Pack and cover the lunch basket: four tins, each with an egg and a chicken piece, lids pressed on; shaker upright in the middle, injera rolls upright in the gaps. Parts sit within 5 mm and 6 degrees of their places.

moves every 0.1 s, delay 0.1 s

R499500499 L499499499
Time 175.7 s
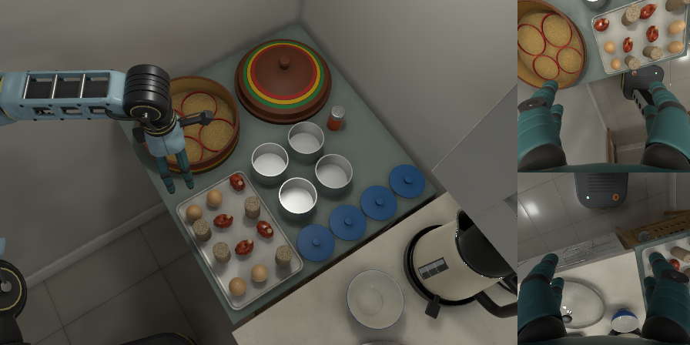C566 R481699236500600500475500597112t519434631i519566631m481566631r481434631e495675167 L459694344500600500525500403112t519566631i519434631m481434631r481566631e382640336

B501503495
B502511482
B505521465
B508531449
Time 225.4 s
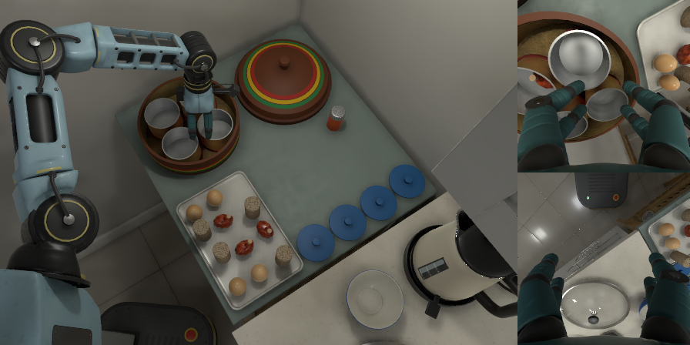C566 R489699236500600500510500600112t519434631i519566631m481566631r481434631e478675167 L466732382492598480509481402047t518531631i519468631m481468631r481532631e409641363

L513495414504496513500e523506506
L513495414504496513500
L513494414504496513500
L513495415504496513500
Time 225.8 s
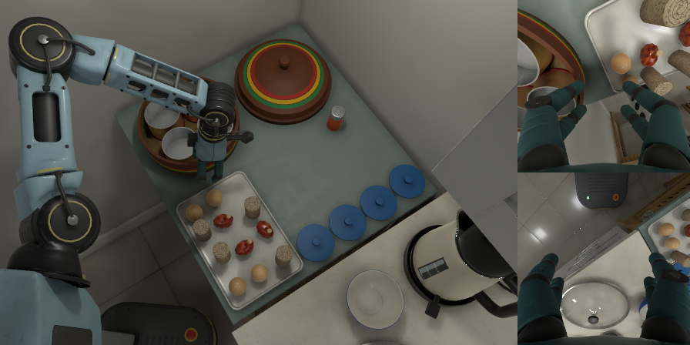C566 R489699237500600500510500600112t519434631i519566631m481566631r481434631e479675167 L470730354478597485516489402047t518532631i519468631m481468631r481532631e415641364

L513495415504495512500
L513495417503496510500
L511495427502496508500
L508496440501498506500
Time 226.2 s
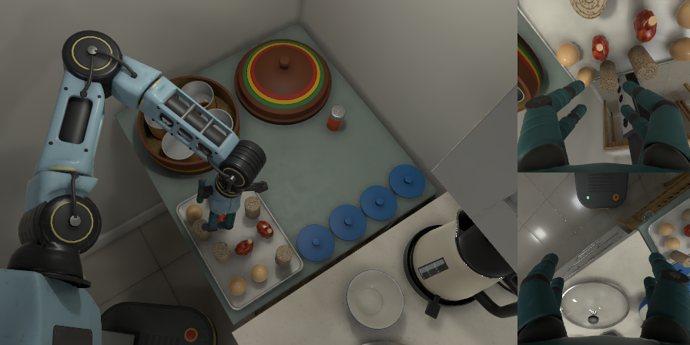C566 R489699237500600500510500600112t519434631i519566631m481566631r481434631e479675167 L474729326465593489522497402047t518532631i519468631m481468631r481532631e433654366

L504497462
hold
hold
hold
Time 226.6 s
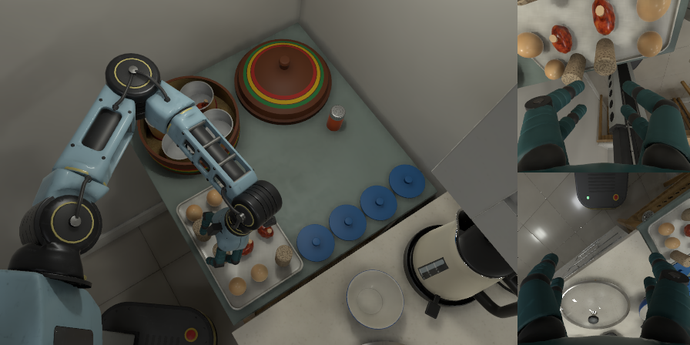C566 R489699236500600500510500600112t519434631i519566631m481566631r481434631e479675167 L477728307459591490524501403047t518532631i519468631m481468631r481532631e444664364

hold
L499500499500499500500
hold
hold
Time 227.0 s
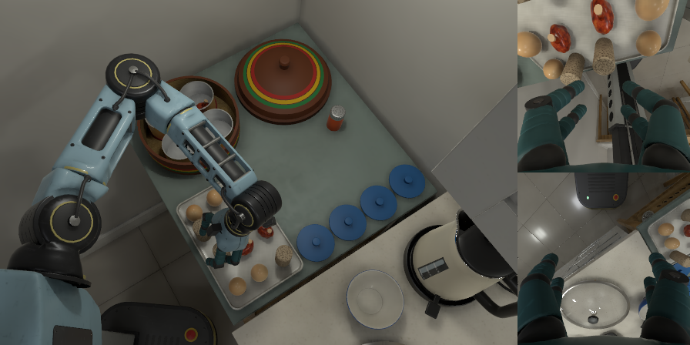C566 R489699237500600500510500600112t519434631i519566631m481566631r481434631e479675167 L477728307459591490524500403047t518532631i519468631m481468631r481532631e444664364

L499499499
L497508499
L494523498
L493533498
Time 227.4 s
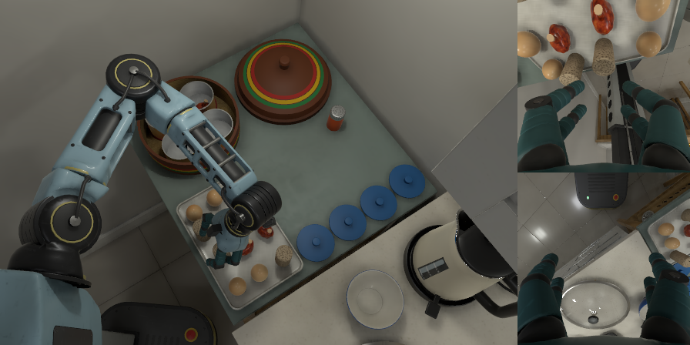C566 R489699237500600500510500600112t519434631i519566631m481566631r481434631e479675167 L477729307459591490525500403047t518532631i519468631m481468631r481532631e444664364

L494533498
L496523499
L498512499
hold
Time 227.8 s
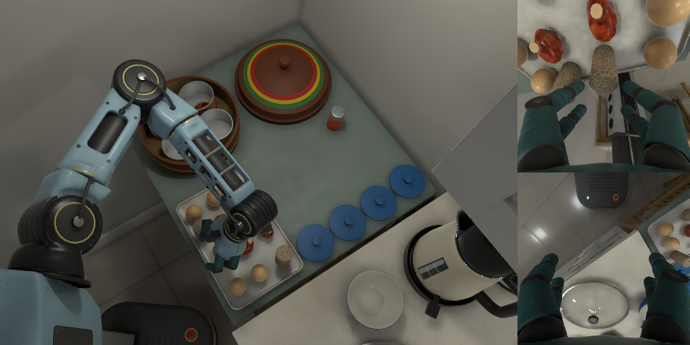C566 R489699237500600500510500600112t519434631i519566631m481566631r481434631e479675167 L475739306459590490525500403047t518532631i519468631m481468631r481532631e445667363

hold
hold
L499500499t500494500i500506500m500506500r500494500
L499501499t500488500i500512500m500512500r500488500
Lt500487500i500512500m500512500r500488500
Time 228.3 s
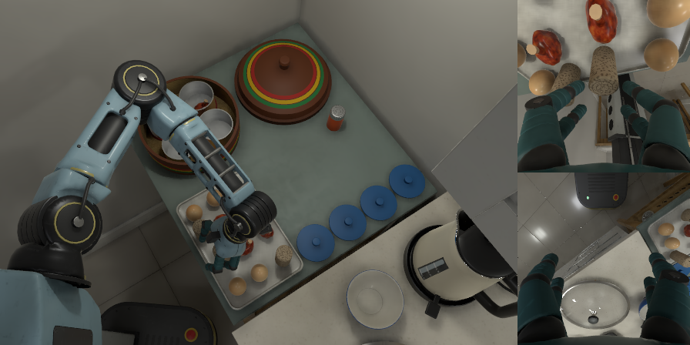C566 R489699237500600500510500600112t519434631i519566631m481566631r481434631e479675167 L475740306459591490525500403045t518530631i519469631m481469631r481531631e445667363

Lt500498500i500502500m500502500r500498500
Lt500496498i500508497m500504498r500496498
Lt500492496i500515495m500509496r500491496
Lt500489496i500518494m500513495r500487495
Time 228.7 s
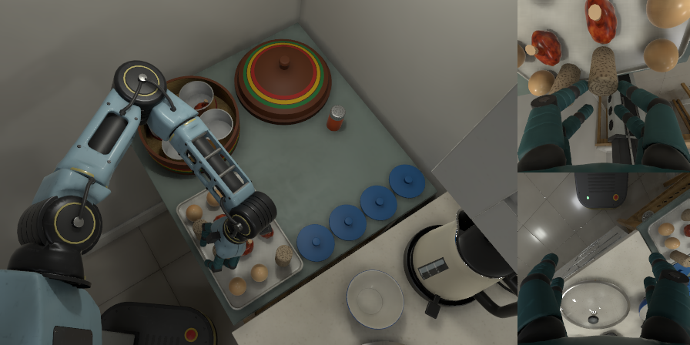C566 R489699236500600500510500600112t519434631i519566631m481566631r481434631e479675167 L475740306459591490525500403034t518524632i519474632m481478631r481522631e445667363

Lm500510497r500490497
L499493499t500488497i500518495m500507498r500493498
L499481499
L498464505500494500500m500502500r500498500
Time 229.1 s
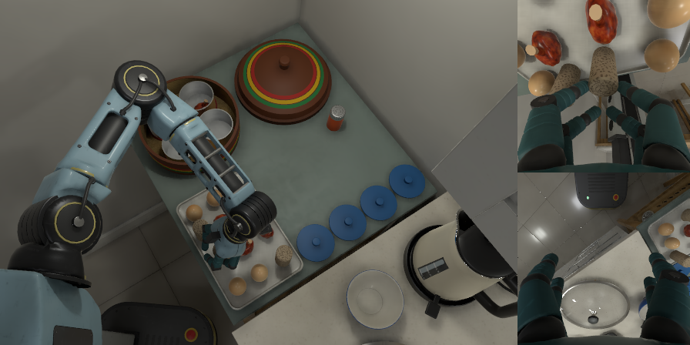C566 R489699237500600500510500600112t519434631i519566631m481566631r481434631e479675167 L475740306459591490525500403032t518523631i519475631m481490627r481510627e445667363

L497446514500483500500
L496443531500468500500
L494453550500453501500e434444506
L493470563500443501500
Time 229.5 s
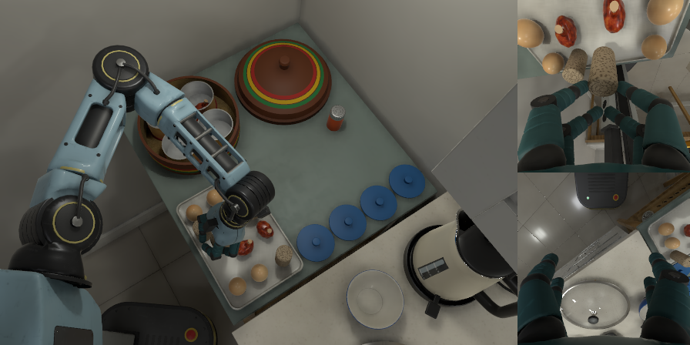C566 R489699236500600500510500600112t519434631i519566631m481566631r481434631e479675167 L475725310462591483540500408032t518523631i519475631m481492627r481508626e437657366

L492485569499438500500
L492493570500437500500
L492497569500437500500
L492498570501437501500e457480482
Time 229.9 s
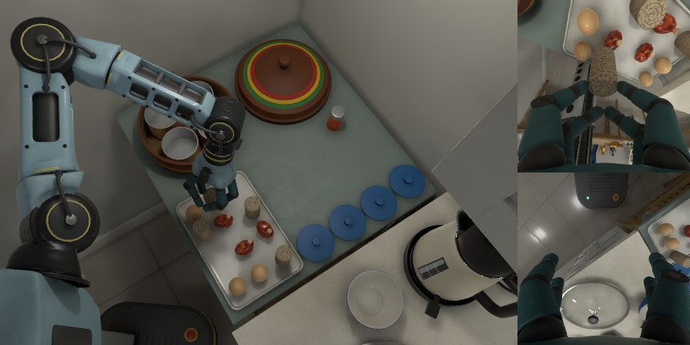C566 R489699237500600500510500600112t519434631i519566631m481566631r481434631e478675167 L473718329477590464584500446032t518523631i519475631m481492627r481508627e413640364

L491499573501437500500
L491499572501443500500
L491499566501453500500
L493499550501468500500
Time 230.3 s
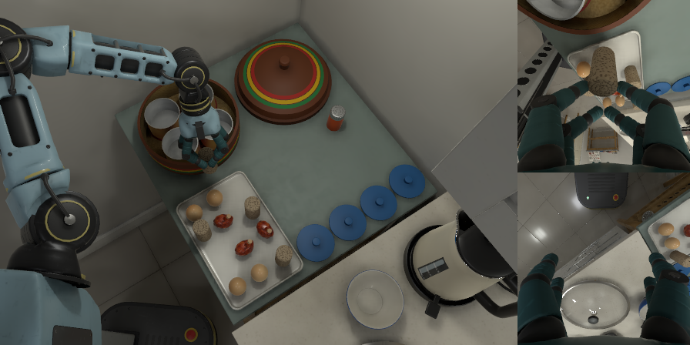C566 R489699237500600500510500600112t519434631i519566631m481566631r481434631e478675167 L472718356511590458597500525032t518523631i519475631m481492627r481508627e400634358

L496499528501483500500
hold
hold
hold
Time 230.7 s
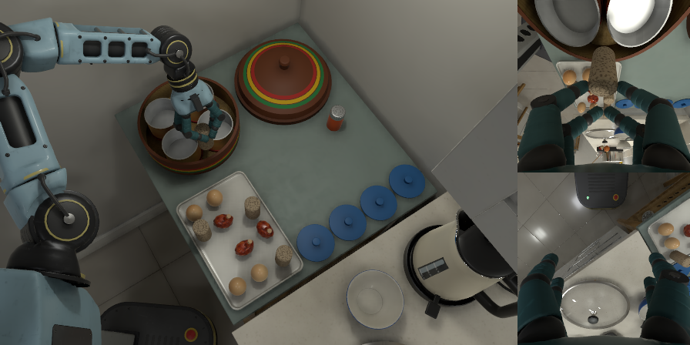C566 R489699237500600500510500600112t519434631i519566631m481566631r481434631e478675167 L471718369522590463586500551032t518523631i519475631m481492627r481508627e398633357

hold
L499512499
L499526499
L499539498
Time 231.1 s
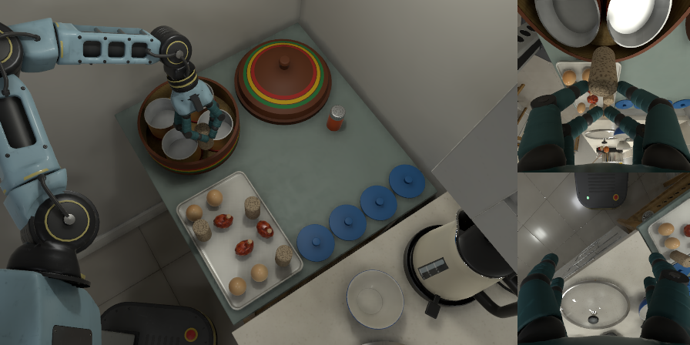C566 R489699236500600500510500600112t519434631i519566631m481566631r481434631e478675167 L471718369522591464586500551032t518523631i519475631m481492627r481508627e398634357

L499543498
L499539499t500489497i500519494
L498533499e511515508
L498524499e508512506
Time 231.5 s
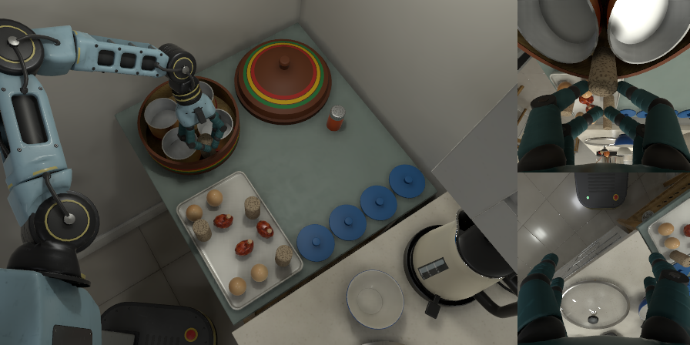C566 R489699237500600500510500600112t519434631i519566631m481566631r481434631e478675167 L471732369522590463586500551032t518523631i519475631m481492627r481508627e403638360

L498517498e505509504
L499509499
hold
hold
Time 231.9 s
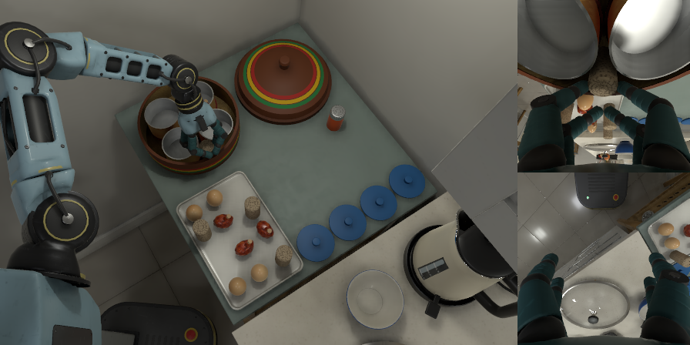C566 R489699237500600500510500600112t519434631i519566631m481566631r481434631e478675167 L471739369522590463586500551032t518523631i519475631m481492627r481508627e405641362

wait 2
Lt500495499i500510498
L499498499t500501500i500501500
L499497499t500502500i500498500m500498500r500502500
L499496499t500504500i500496500m500495501r500505501
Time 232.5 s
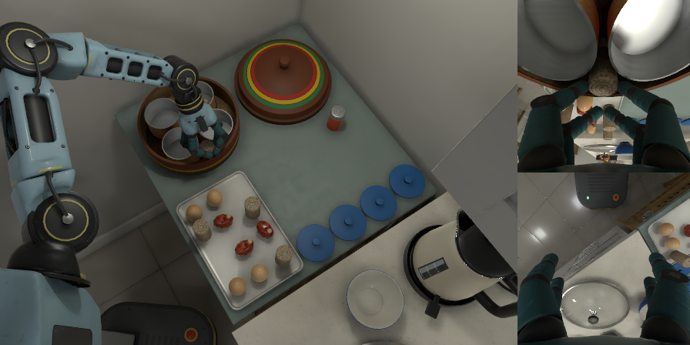C566 R489699237500600500510500600112t519434631i519566631m481566631r481434631e478675167 L471740369522591464586500551034t518524631i519474632m481492627r481508627e405642362

L499493498t500506500i500493500m500487502r500513502
L500488496i500495499m500485503r500515503
L503480486501505500500t500502500i500500499m500486503r500514503
L508473475503512500500i500502500m500490502r500510502
